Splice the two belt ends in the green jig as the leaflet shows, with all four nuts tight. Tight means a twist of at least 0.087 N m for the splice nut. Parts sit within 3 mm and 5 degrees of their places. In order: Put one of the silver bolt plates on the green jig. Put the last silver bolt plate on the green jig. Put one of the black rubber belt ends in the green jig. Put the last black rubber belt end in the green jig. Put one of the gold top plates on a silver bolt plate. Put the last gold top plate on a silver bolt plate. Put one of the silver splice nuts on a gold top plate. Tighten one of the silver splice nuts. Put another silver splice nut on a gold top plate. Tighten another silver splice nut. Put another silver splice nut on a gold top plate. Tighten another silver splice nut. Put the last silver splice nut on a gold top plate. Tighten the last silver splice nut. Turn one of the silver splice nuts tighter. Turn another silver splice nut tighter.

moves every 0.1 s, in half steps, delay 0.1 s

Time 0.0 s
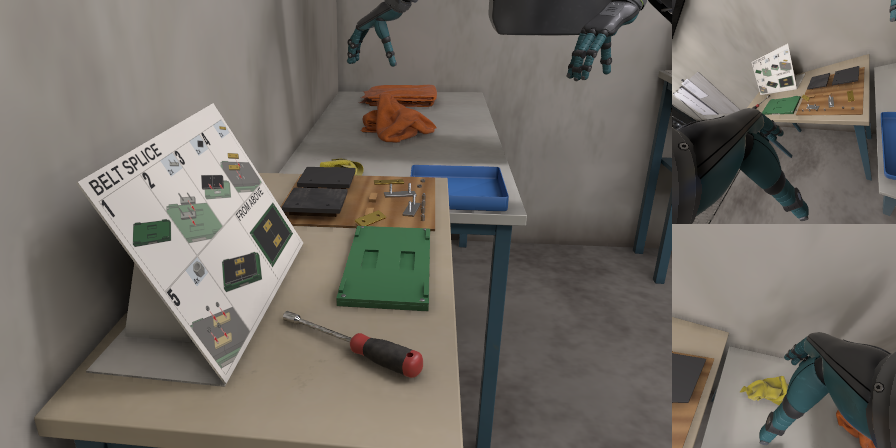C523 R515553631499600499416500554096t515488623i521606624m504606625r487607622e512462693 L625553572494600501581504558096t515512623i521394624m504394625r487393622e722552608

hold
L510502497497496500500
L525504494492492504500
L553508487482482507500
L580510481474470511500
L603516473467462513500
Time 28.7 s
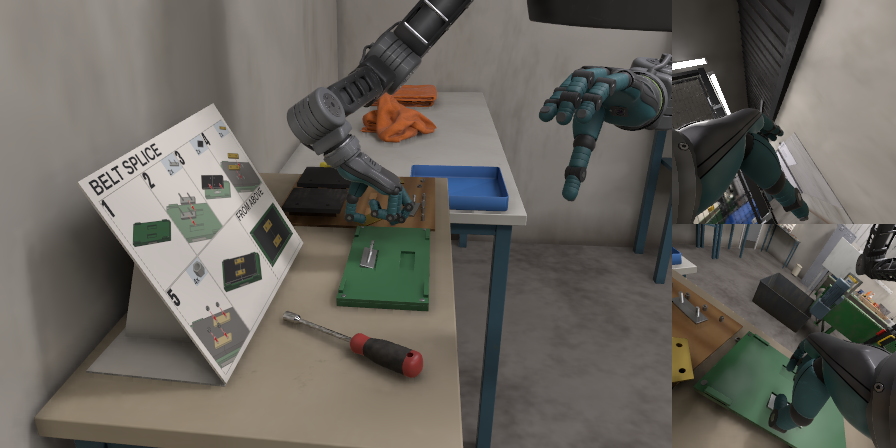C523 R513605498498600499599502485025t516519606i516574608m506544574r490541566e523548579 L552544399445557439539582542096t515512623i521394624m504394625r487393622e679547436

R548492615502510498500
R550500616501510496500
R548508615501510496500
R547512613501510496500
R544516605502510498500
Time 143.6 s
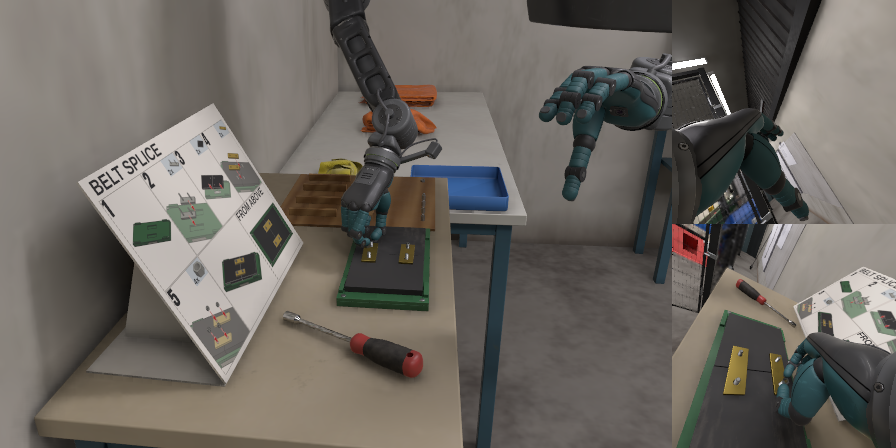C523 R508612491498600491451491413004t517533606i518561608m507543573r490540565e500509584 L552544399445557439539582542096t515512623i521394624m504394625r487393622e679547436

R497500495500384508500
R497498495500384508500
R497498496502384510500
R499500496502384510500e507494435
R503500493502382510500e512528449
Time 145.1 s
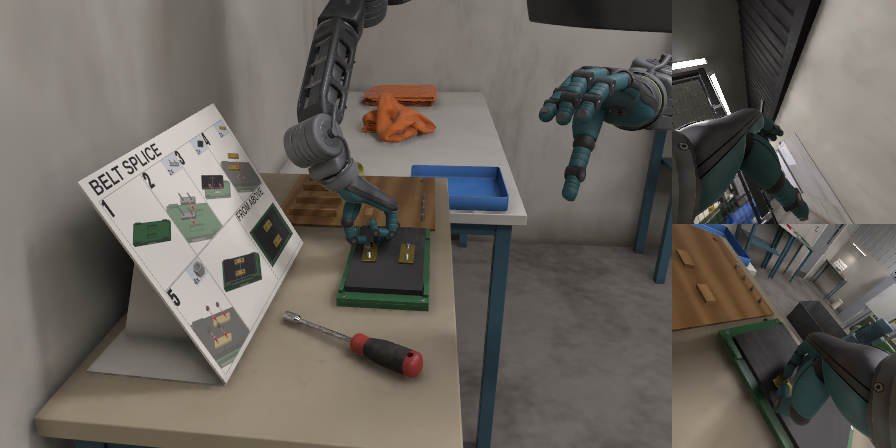C523 R509613491498600490595504531004t518534606i518561608m507544574r490540566e508511553 L552544399445557439539582542096t515512623i521394624m504394625r487393622e679547436

R502500500t500504501i501495500
R504498501502500500500
Ri500495500e500510508
R502500500500502498500i500495500
Rt500497500i500495500
R500500500500504500500t500499499i500499499
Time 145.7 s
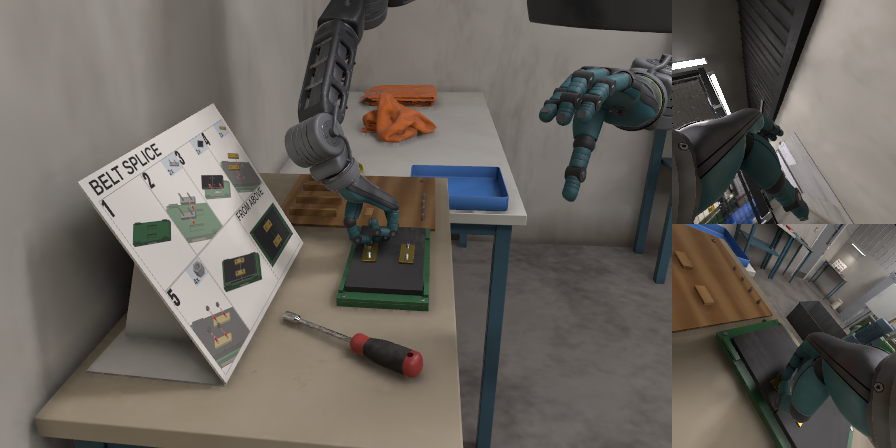C523 R510612491499600491595504531000t518537607i519555608m507544574r490540566e507512554 L552544399445557439539582542096t515512623i521394624m504394625r487393622e679548436

R500502500500510500500t500502498i500498498m500500498r500500498
R500500500500518498500m500500497r500500497
R500500500499548496500t501504498i501496498
R500500498498586492500t501504499m500500497r500500497
R498500500498610490500t501505498i501495498m500500497r500500497
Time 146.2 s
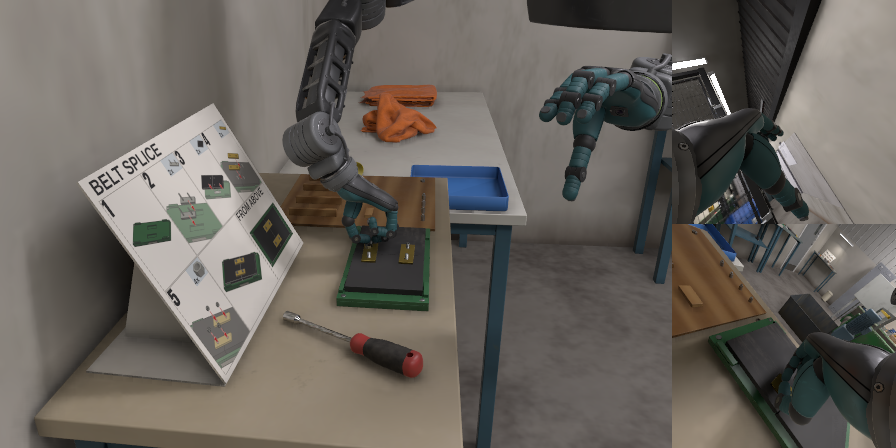C523 R510612491499600491599503515000t518537605i519553607m507544571r490540563e506512558 L552544399445557439539582542096t515512623i521394624m504394625r487393622e679548436

R498502500498618488500t501506498i501495497m500500497
R498502500498618488500i501494497m500500497r500501497
R498502500498618488500t501507497i501493496m500500497
R498502502498614490500
R498502500498612492500t502507497m500500497r500501498
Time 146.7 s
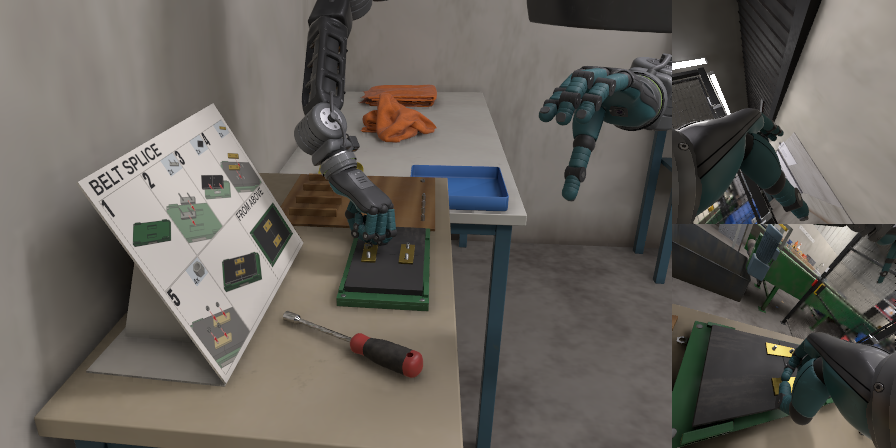C523 R509612490498600491567495426000t517537605i519553608m507544567r490541559e500509580 L552544399445557439539582542096t515512623i521394624m504394625r487393622e679548436

R496502501496612493500e492416449
R495502503496616491500
R493502505496618493500t503508496m500501499r500501499
R497502505498618492500e504516481
R501502504498618492500e506574519
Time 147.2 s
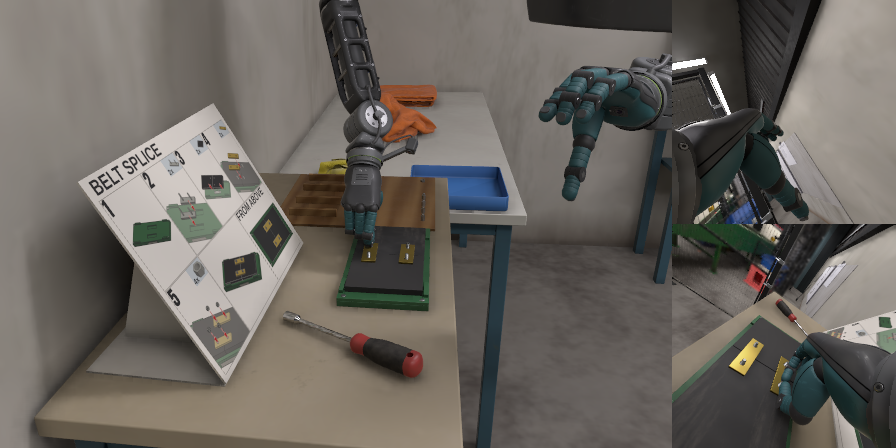C523 R508612490499599490475490404000t517537606i519552607m507544563r490542557e499494571 L552544399445557439539582542096t515512623i521394624m504394625r487393622e679547436

R506502501500616490500e515618542
R506502501500616490500e524616520
R506502499500616490500
R506502499500616490500e535572450
R505502497498616490500
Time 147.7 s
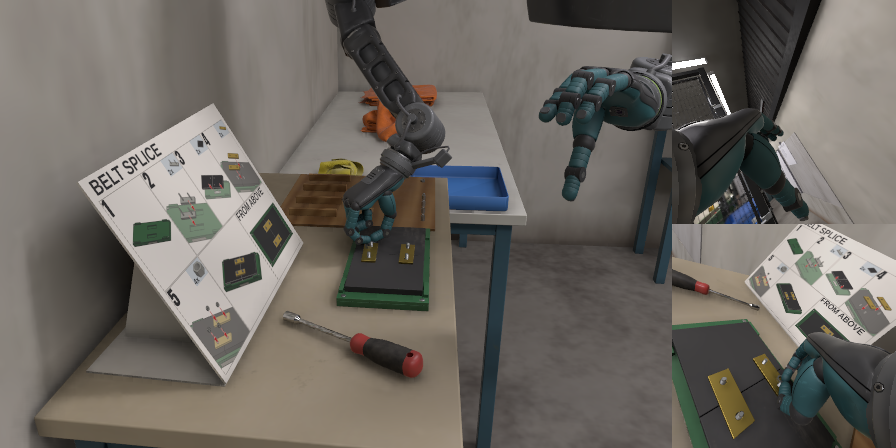C523 R508612491498599490404495471000t516537606i519552607m507545563r490543556e502516575 L552544399445557439539582542096t515512623i521394624m504394625r487393622e679547436

R505500495498618492500e541556439
R507500494498618492500
R505500495501588494500
R503500495501544496500
R501500496500512498500
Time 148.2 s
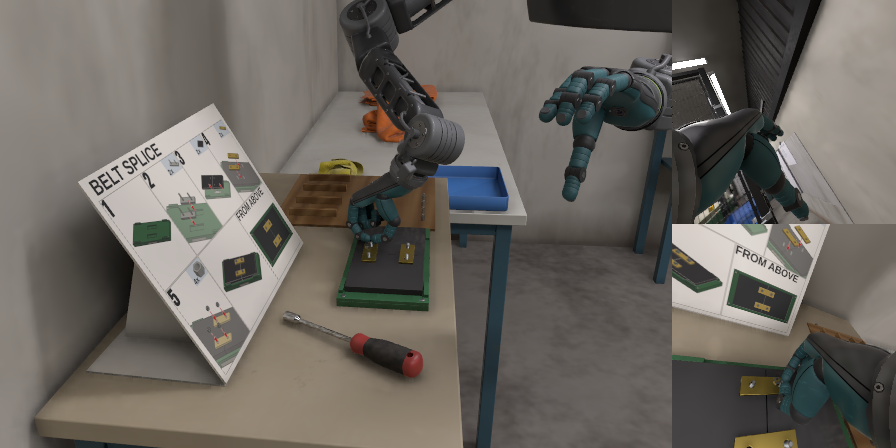C523 R509612492498600491421504562000t516537606i519552607m507545563r490543556e512529563 L552544399445557439539582542096t515512623i521394624m504394625r487393622e679548436

hold
hold
R501500496500498500500t502506497i501496497
R501500496500488500500t500502499i500499499
R499500496498470502500t500498500i500501500e486482511
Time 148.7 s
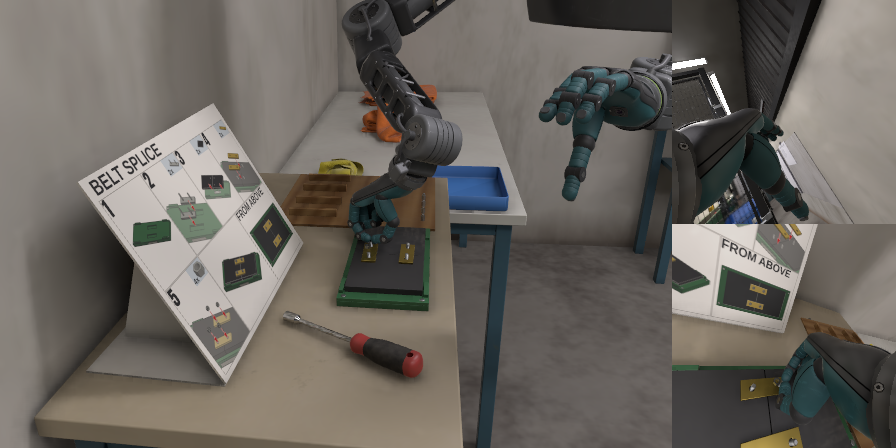C523 R509612492498600491424505565000t516537606i519553607m507545563r490543556e512530562 L552544399445557439539582542096t515512623i521394624m504394625r487393622e679547436

R497500496499434504500t500496500i500503500
R496498499502402508500t500493501i499506500m500500501e464454542
R496498503502386510500t501497500i499508500m500499505r500498504
R496500503502384510500t501499500i499505500m500498507r500499505e462442557
R498500500502384510500m499499507r500499505
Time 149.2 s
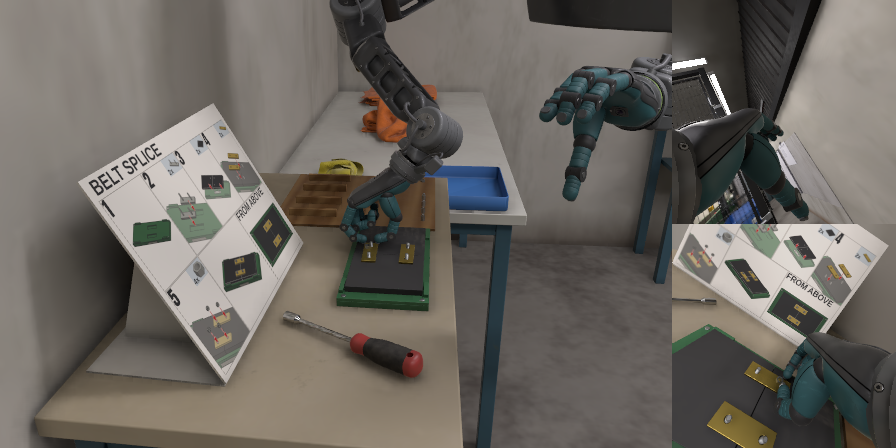C523 R508612491499599490401500510005t517532606i518559607m507545565r490542557e506522570 L552544399445557439539582542096t515512623i521394624m504394625r487393622e679547436

R498500498502384510500m499500506r500499505e472438553
R498500498500384508500r500499505e480452561
R498500498500382508500e486462560
R500500500500382510500m500500501e491470545
R498498498500384510500m500500501
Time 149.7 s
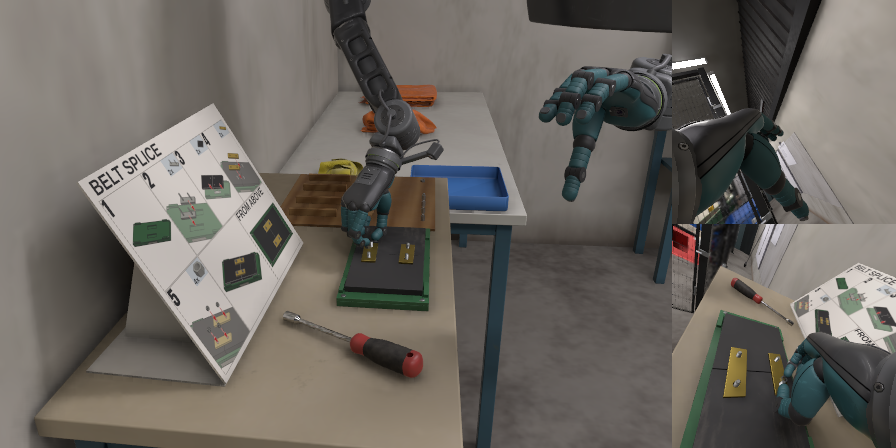C523 R508612491498600491448491415005t517533606i518561607m506543573r490541566e500509584 L552544399445557439539582542096t515512623i521394624m504394625r487393622e679547436

R497498495500384510500
R494498493502384510500
R497500496502384510500
R499500496502384510500e505492436
R502500498502384510500e510522449
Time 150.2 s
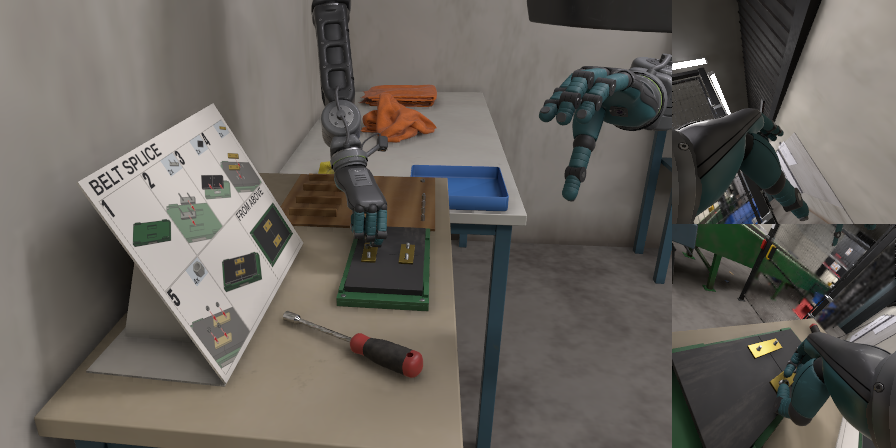C523 R508612491497599489545492411005t517533606i518561607m506543574r490541566e498499577 L552544399445557439539582542096t515512623i521394624m504394625r487393622e679548436

R504500497504382509500e516546450
R504502497504382511500e523548440
R502504498504384511500e530546425
R504504497504384511500
R504502497504394509500e537528421
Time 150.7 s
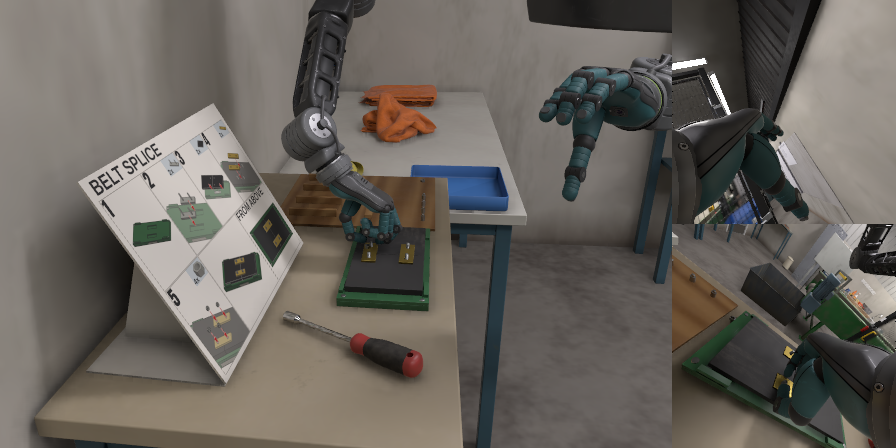C523 R509613491498599489598500482005t517533606i518561607m506543574r490541566e503507563 L552544399445557439539582542096t515512623i521394624m504394625r487393622e679548436

R503502495503432505500
hold
hold
hold
hold
